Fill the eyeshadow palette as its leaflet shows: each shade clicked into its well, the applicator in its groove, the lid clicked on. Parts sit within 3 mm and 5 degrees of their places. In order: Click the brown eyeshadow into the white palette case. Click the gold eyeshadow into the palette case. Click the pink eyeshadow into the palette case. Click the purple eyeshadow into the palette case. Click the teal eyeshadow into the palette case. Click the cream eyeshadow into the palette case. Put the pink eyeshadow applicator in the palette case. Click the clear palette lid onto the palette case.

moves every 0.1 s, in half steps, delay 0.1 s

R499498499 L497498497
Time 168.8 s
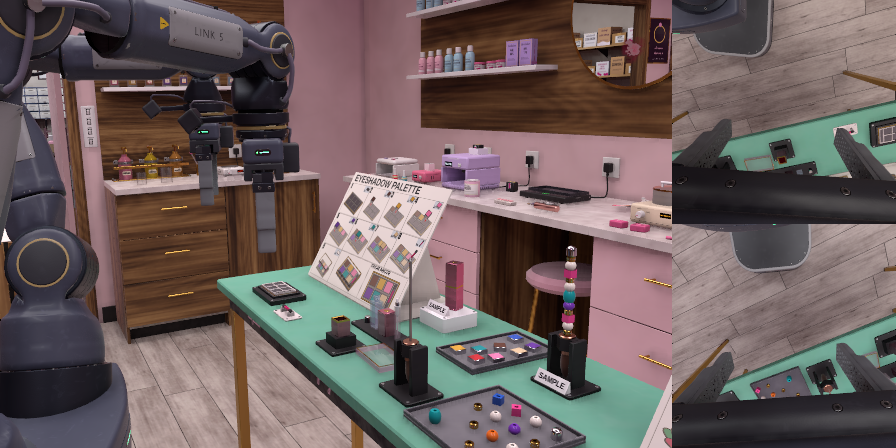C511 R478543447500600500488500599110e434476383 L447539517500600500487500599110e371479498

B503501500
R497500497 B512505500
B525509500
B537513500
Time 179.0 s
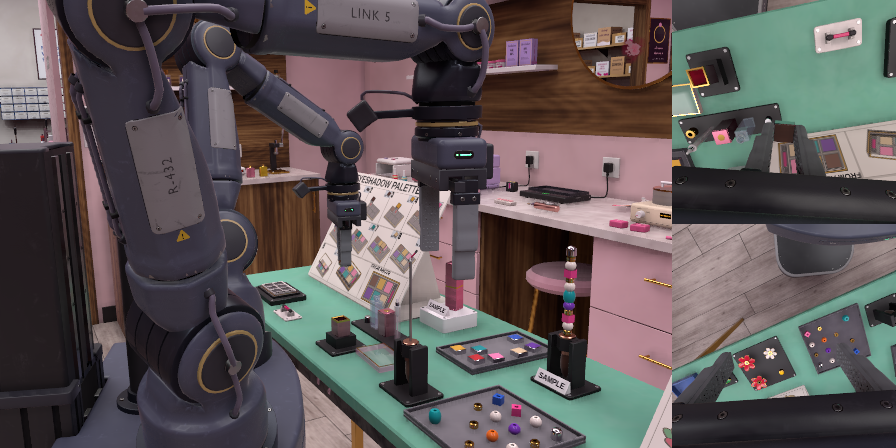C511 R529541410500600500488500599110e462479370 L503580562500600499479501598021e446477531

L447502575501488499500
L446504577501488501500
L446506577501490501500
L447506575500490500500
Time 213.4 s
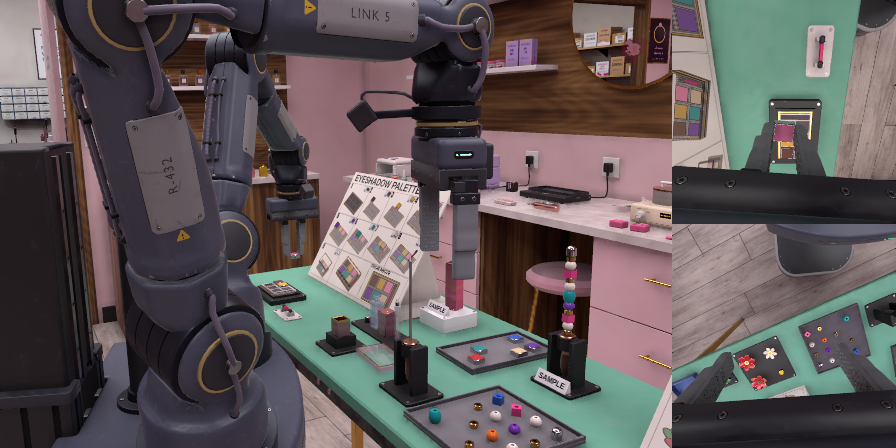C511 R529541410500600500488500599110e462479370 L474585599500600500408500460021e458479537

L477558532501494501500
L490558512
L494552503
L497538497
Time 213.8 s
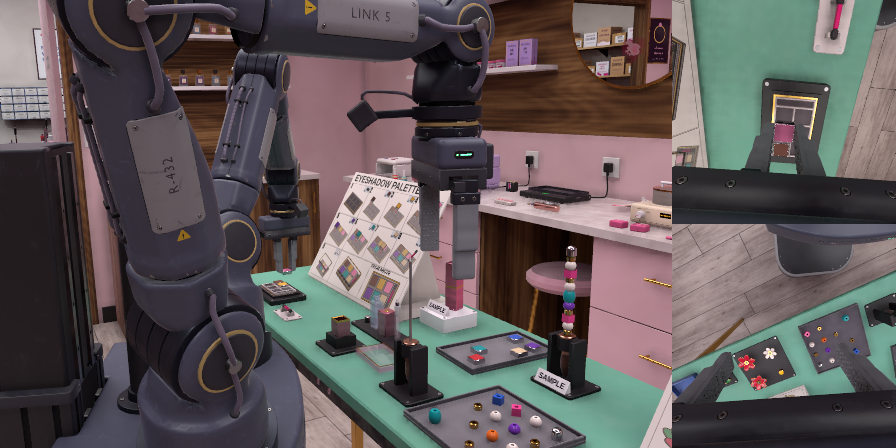C511 R529541411500600500488500599110e462479370 L470597606500600500411500455021e468486547

L497528497
L497514497
hold
hold
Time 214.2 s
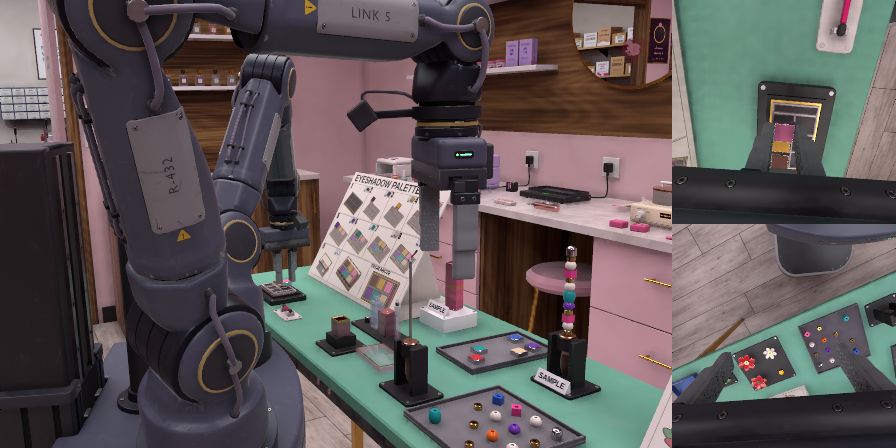C511 R529541410500600500488500599110e462479370 L470603606500600500411500455021e470488550

hold
L500500497
L503500497
L503502497500498500500
L500502497
L499504499
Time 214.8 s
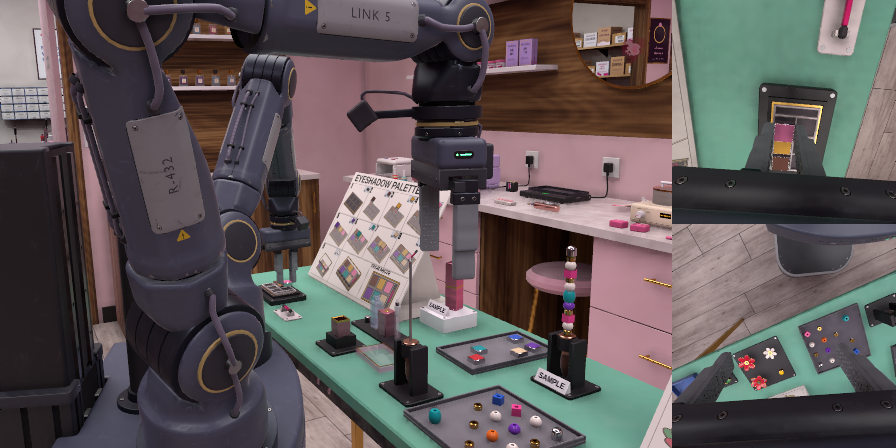C511 R529541410500600500488500599110e462479370 L470603605500600500411500455021e470489550

L499504499
L499502499
L499500499
L499502499
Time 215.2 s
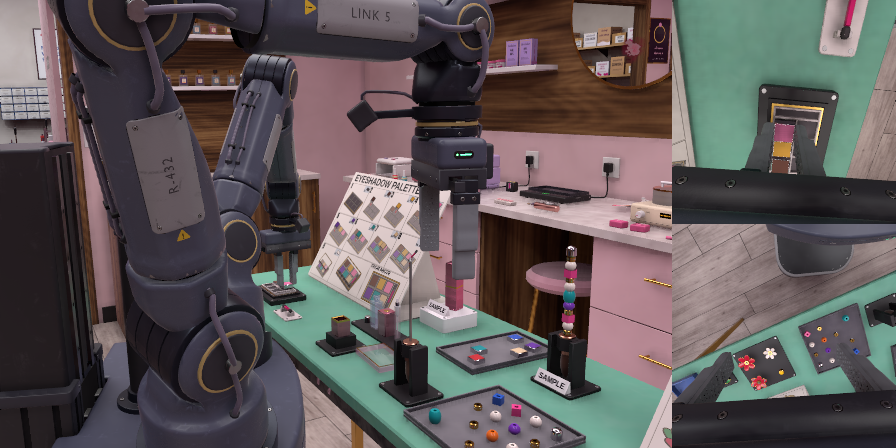C511 R529541410500600500488500599110e462479370 L470604605500600500411500454021e471489550

L499502499
L499502499
hold
L499502499
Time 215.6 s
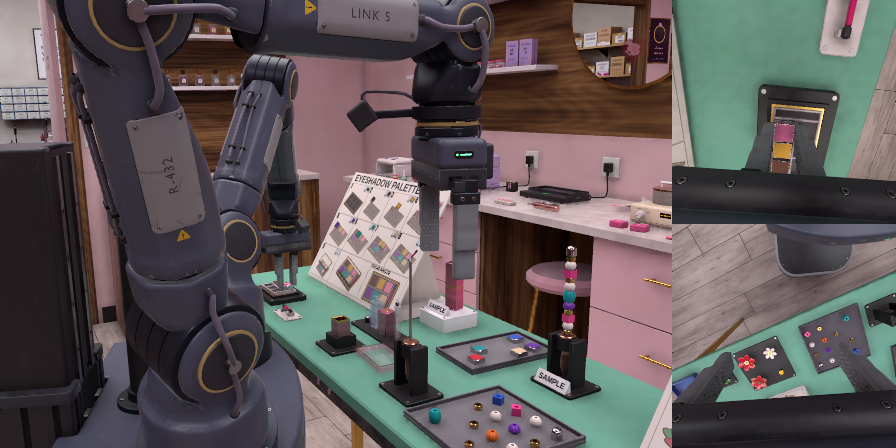C511 R529541410500600500488500599110e462479370 L470605605500600500411500454021e471489551

hold
L499502499
hold
L499500499
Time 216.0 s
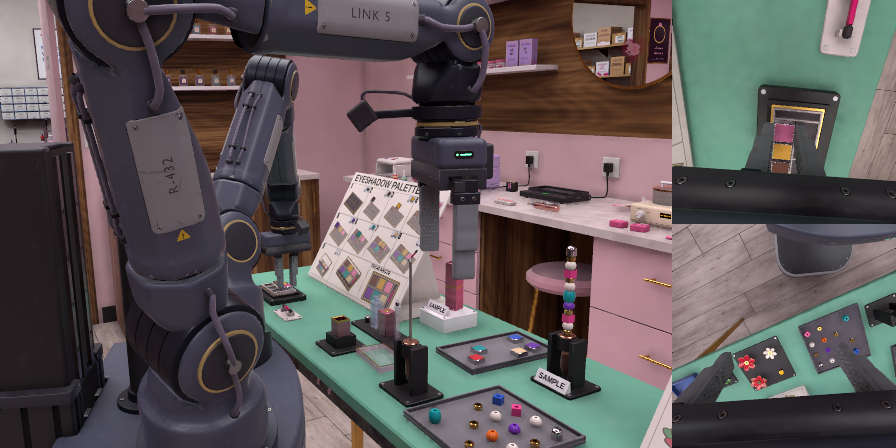C511 R529541410500600500488500599110e462479370 L470605605500600500411500454021e471490551

L499500499
L499502499
hold
L499502499
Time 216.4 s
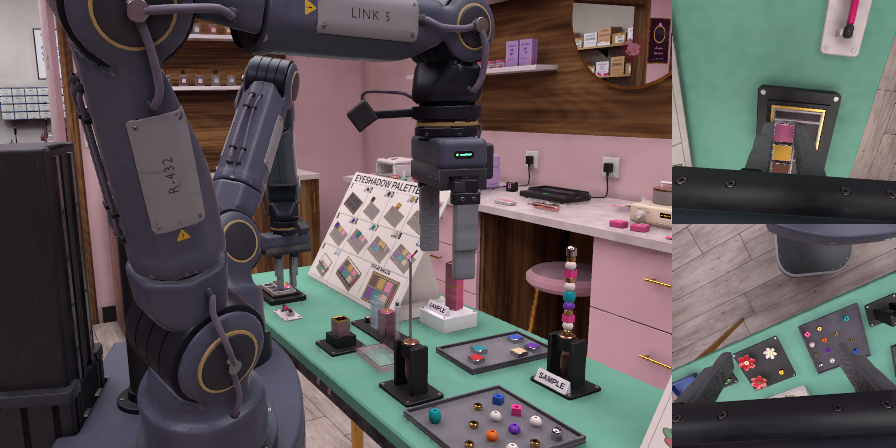C511 R529541410500600500488500599110e462479370 L470606605500600500411500454021e471490551

hold
L499502499
L499504499
hold
hold
L499502499
hold
hold
L499498499
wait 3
L499500499500500500515
L499500499500500500507
hold
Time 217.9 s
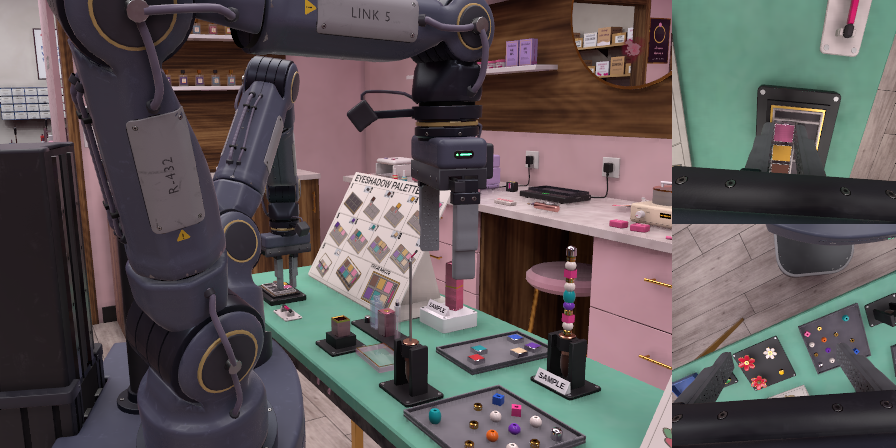C511 R529541410500600500488500599110e462479370 L470606605500600500411500454021e471490552

hold
hold
hold
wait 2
L499486499
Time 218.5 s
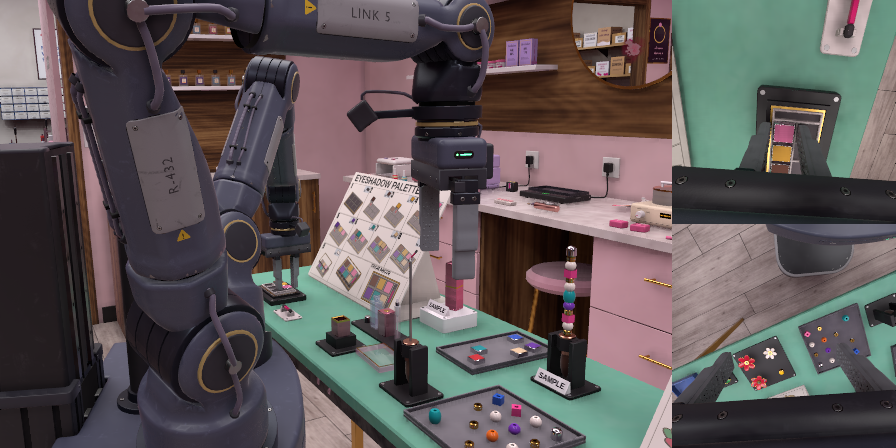C511 R529541410500600500488500599110e462479370 L470606605500600500411500454028e471490552

L499472496
L500454497
L502442496
L511432485500502500500
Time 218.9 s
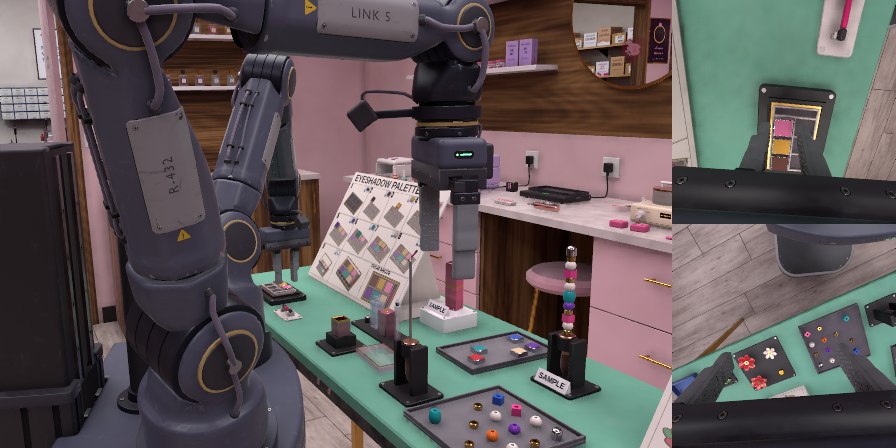C511 R529541410500600500488500599110e462479370 L470601605500600500411500454028e469487549

L523430466500504500500
L536444445500512500500
L547466430500520500500
L552480426500526500500
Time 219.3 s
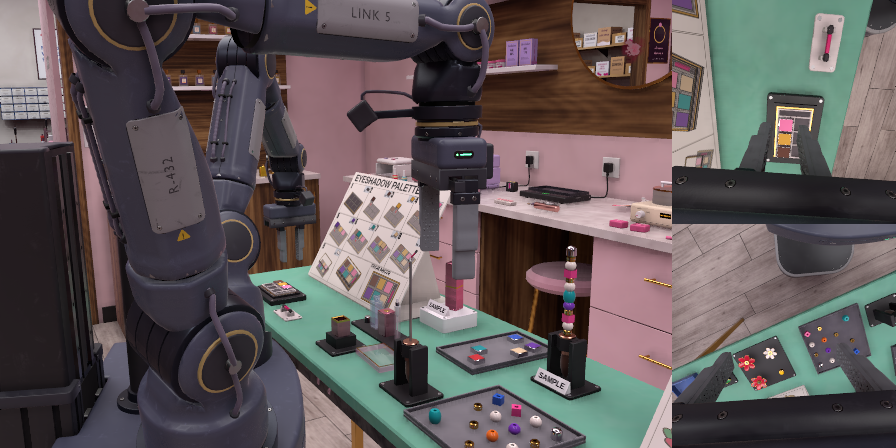C511 R529541410500600500488500599110e462479370 L475587598500600500409500458028e460480538

L553484422499526499500
L550488424499524499500
L550490424500526500500
L554490423499526501500
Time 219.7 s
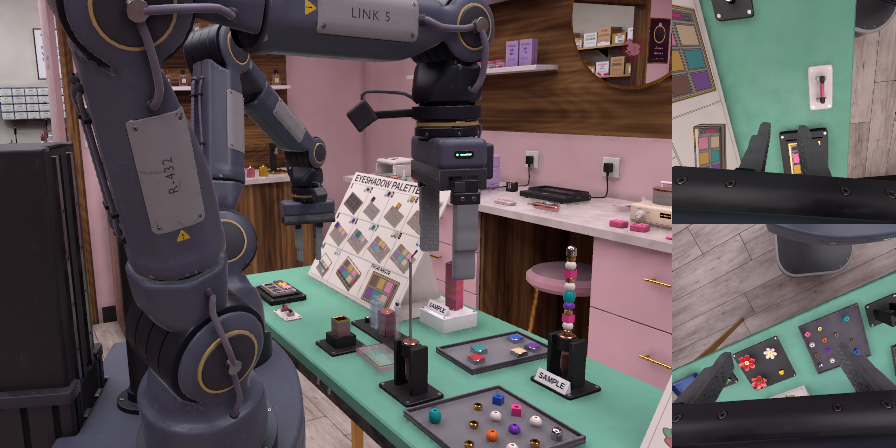C511 R529541410500600500488500599110e462479370 L487584582500600501403500476028e449477532

L554488423499524501500
L554488423500524500500
L553486422499526499500
L552486423499526499500
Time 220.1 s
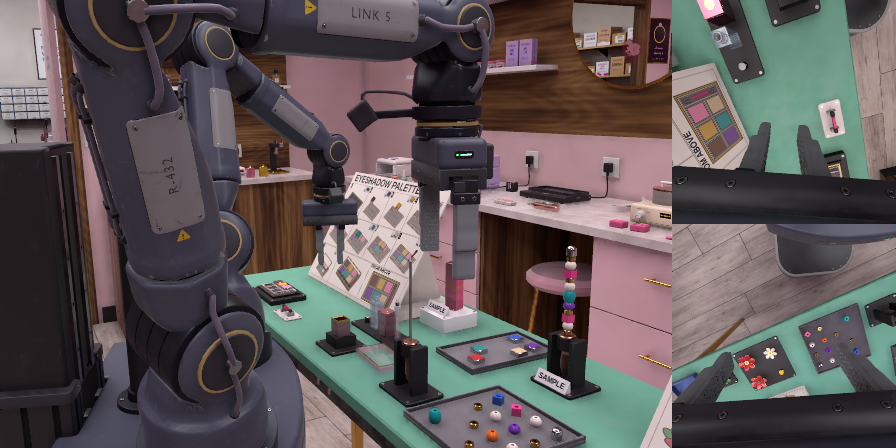C511 R529541410500600500488500599110e462479370 L499582566500600501400500495028e445477531

L553488425499526499500
L550488424500526500500
L550488424500526500500
L556490425499526499500
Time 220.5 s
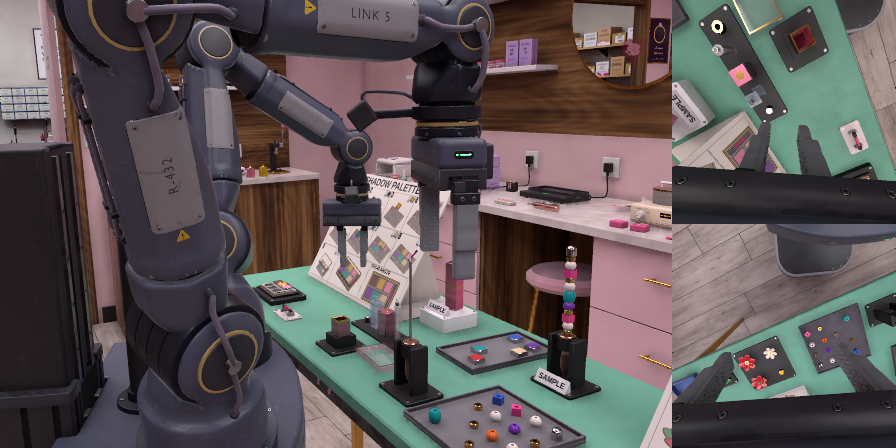C511 R529541410500600500488500599110e462479370 L510579549500600501401500514028e447477532

L560494426497524500500
L565496435499524501500
L572496442500526500500
L577500451499526499500
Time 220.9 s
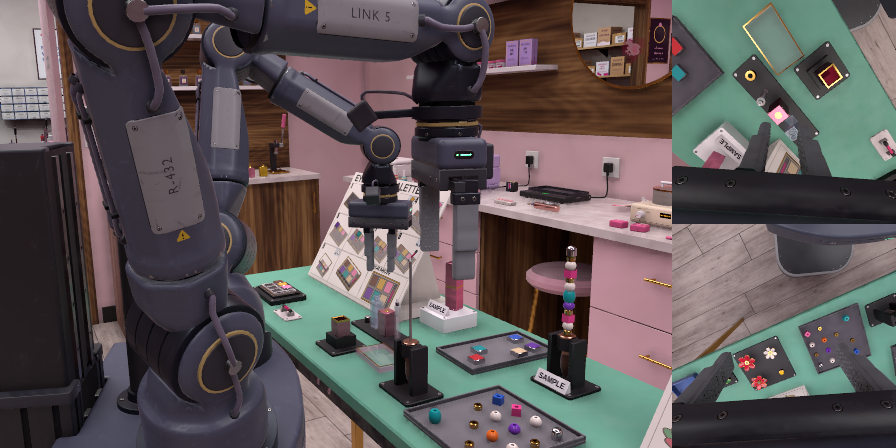C511 R529541410500600500488500599110e462479370 L523578534499600500405499532028e457477531

L583506460499526499500
L585508471499526499500
L585508477500526497500
L586508481500524497500
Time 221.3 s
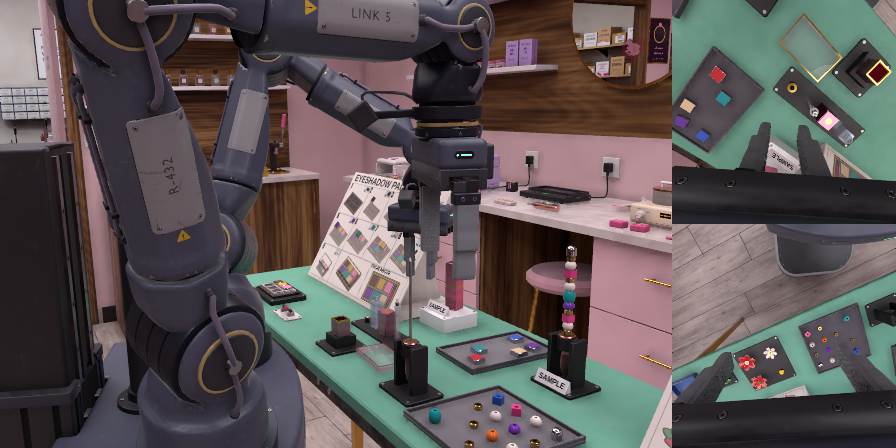C511 R529542410500600500488500599110e462479370 L541579525499600500414499550028e474479529

L589510481500524500500
L588510484500524500500
L590510483499526499500
L586510481500526497500
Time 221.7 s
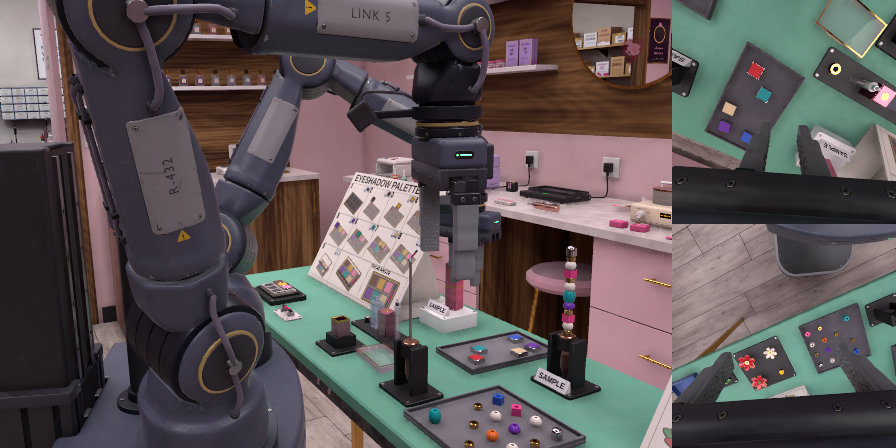C511 R529542410500600500488500599110e462479370 L560581521499600500424499566028e491485526

L587512480501526499500
L581524483501524499500
L571540486499520499500
L550558492499512499500
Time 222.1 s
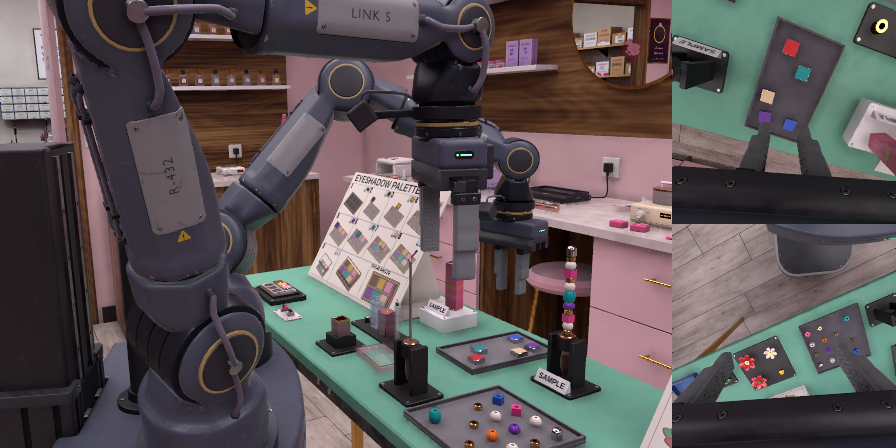C511 R529542410500600500488500599110e462479370 L579585516499600500438499579028e507495522

L530570497
L513566499
L503556500
L497542500
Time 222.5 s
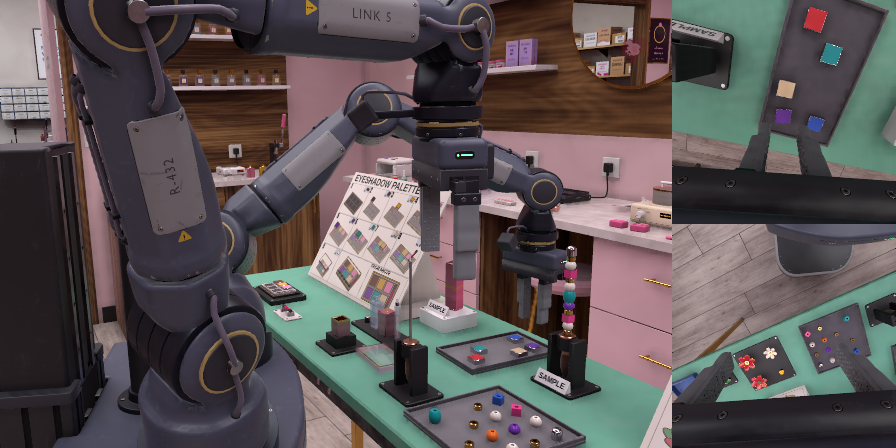C511 R529542410500600500488500599110e462479370 L587598515500600500443500582028e517505521

L499530501
L499512501
hold
L497498500
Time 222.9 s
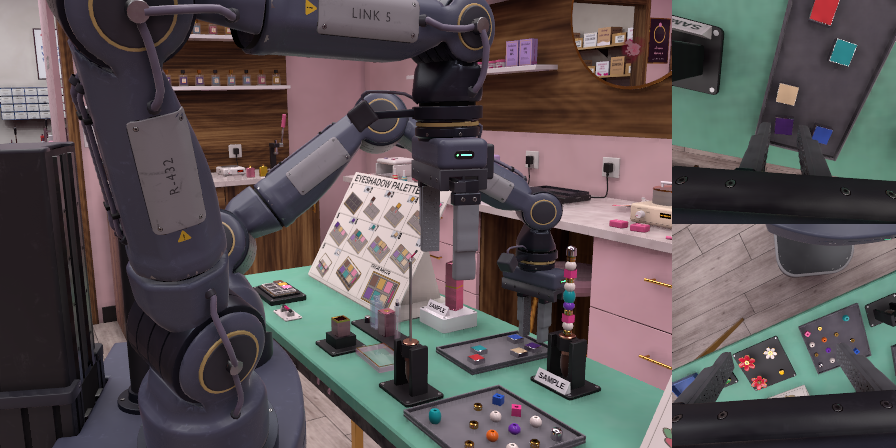C511 R529542410500600500488500599110e462479370 L587605515500600500443500582028e519508521

hold
L499500501
L500504500
L500508500
L499512499
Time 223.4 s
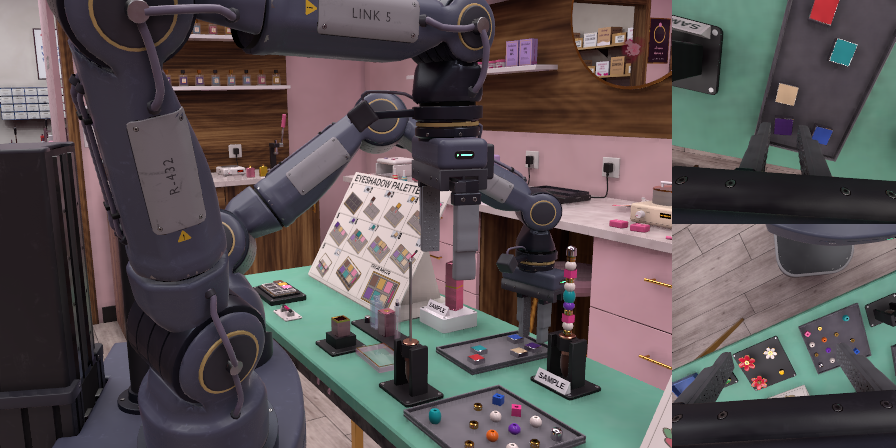C511 R529542410500600500488500599110e462479370 L587606515500600500443500582028e519508521

L497512500
L499512501
L499510501
hold
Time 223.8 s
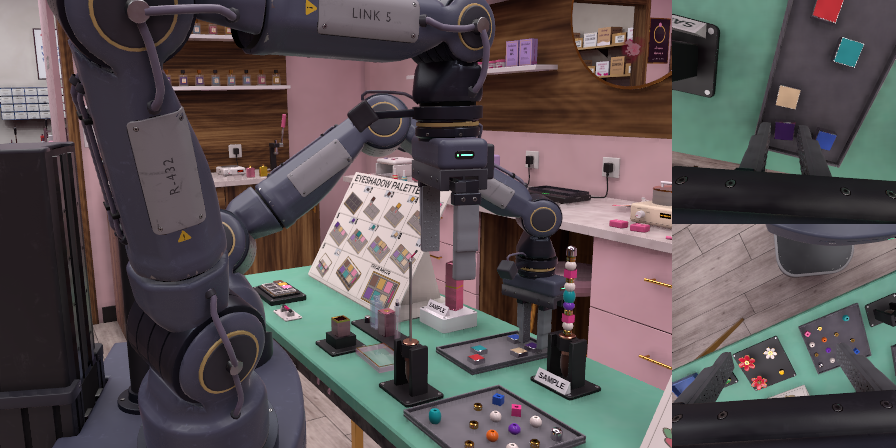C511 R529542410500600500488500599110e462479370 L587608515500600500442500582028e520510521

L499500501
hold
hold
L499498499500500500488
hold
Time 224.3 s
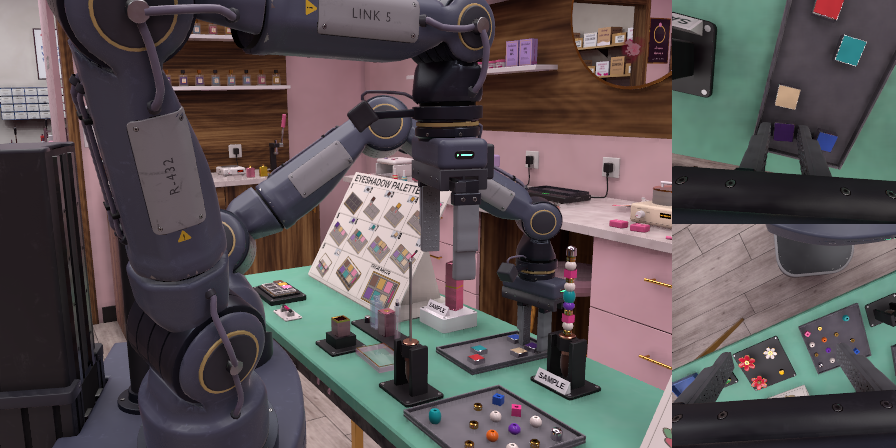C511 R529542410500600500488500599110e462479370 L588609515500600500442500582028e520510521

hold
L497500500
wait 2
L497486500
L499470499
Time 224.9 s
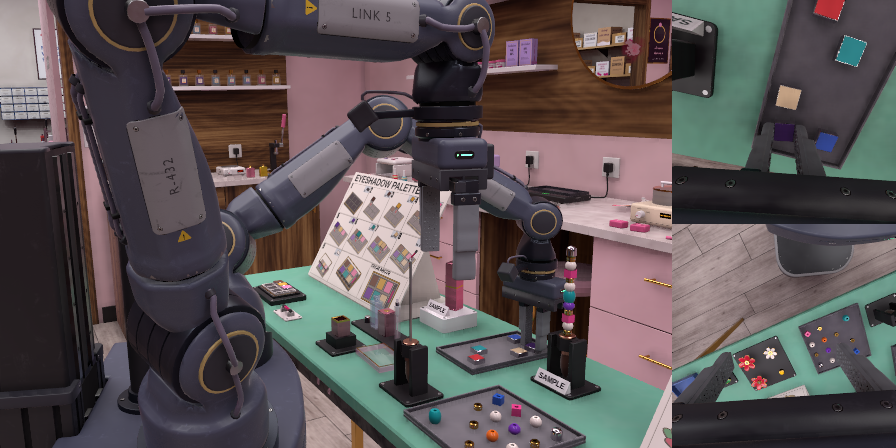C511 R529542410500600500488500599110e462479370 L588609515500600500442500582021e520510521

L500450500
L497438500
L486426502
L469420504
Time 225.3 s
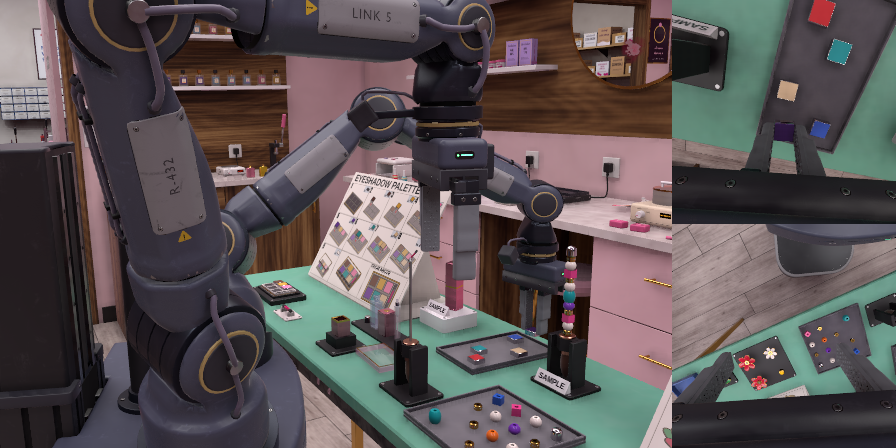C511 R529542410500600500488500599110e462479370 L587600515500600500442500582021e517506521

L444428510
L421448515500502500500
L410466517
L406476518501502501500
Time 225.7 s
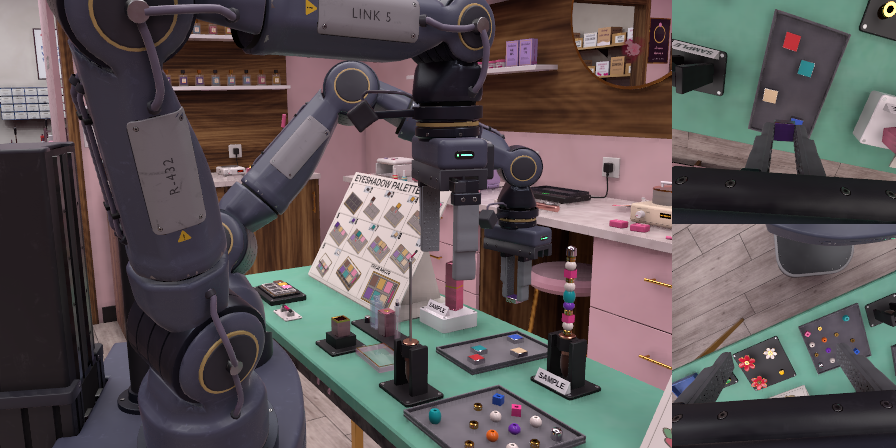C511 R529542410500600500488500599110e462479370 L577586517501600500443500582021e505494523

L404480520501502501500
L404482522499504501500
L406484521
L407488517
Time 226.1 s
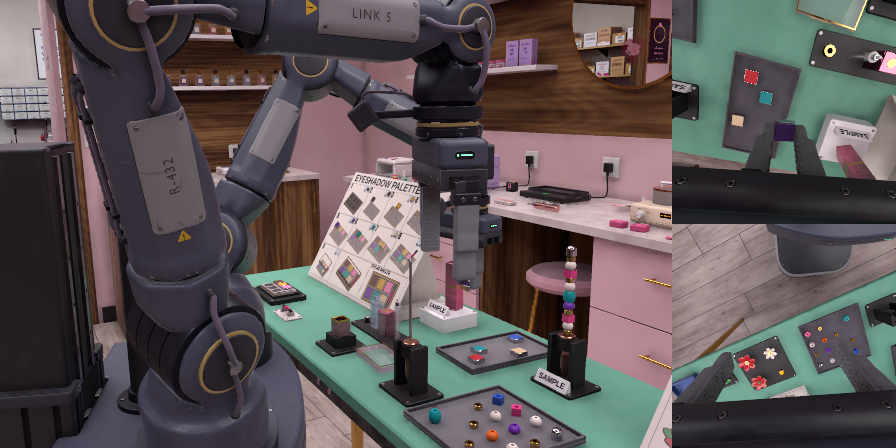C511 R529542410500600500488500599110e462479370 L557581522501600500445500583021e488484528

L406488518501502501500
L407486523501504501500
L408488533
L413492541
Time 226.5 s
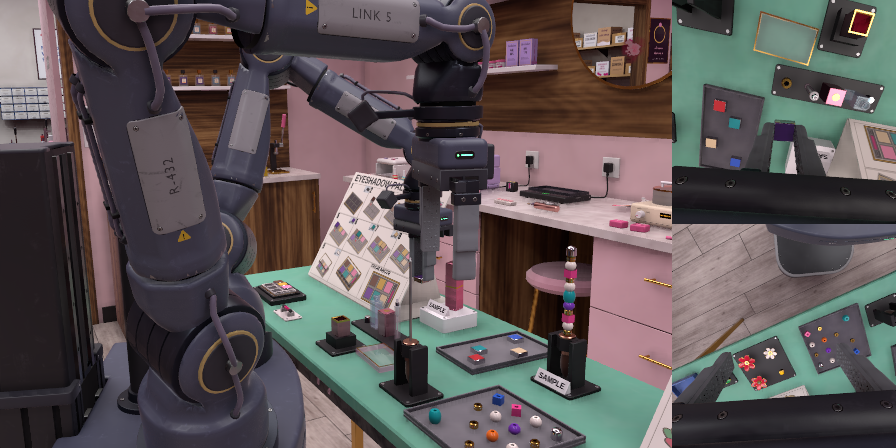C511 R529542410500600500488500599110e462479370 L537579526501600500446500584021e470479531

L418496550500502500500
L424498556500504500500
L431500563
L434502571501502501500
